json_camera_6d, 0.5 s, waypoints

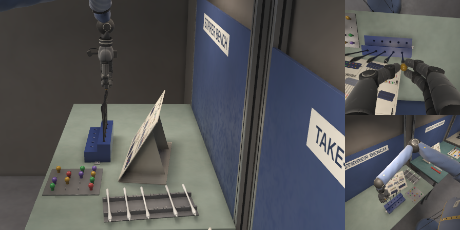R -304 -145 2059, -3 94 34, -8 -34 94, 9, tips 0 -16 176, 15 15 178, -15 14 178. Base. Camera 866, 3 -94 -34
{"arm": {"position": [-0.304, -0.145, 2.059], "rotation": [-0.996, -0.003, -0.089, -0.083, -0.342, 0.936], "gripper": 0.009, "thumb": [0.000, -0.016, 0.176], "index": [0.015, 0.015, 0.178], "middle": [-0.015, 0.014, 0.178]}, "base": [0.000, 0.000, 0.000]}

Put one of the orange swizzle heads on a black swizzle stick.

{"arm": {"position": [-0.304, -0.146, 2.060], "rotation": [-0.996, -0.003, -0.088, -0.082, -0.348, 0.934], "gripper": 0.000, "thumb": [0.000, -0.013, 0.176], "index": [0.015, 0.013, 0.178], "middle": [-0.015, 0.013, 0.178]}, "base": [0.000, 0.000, 0.000]}
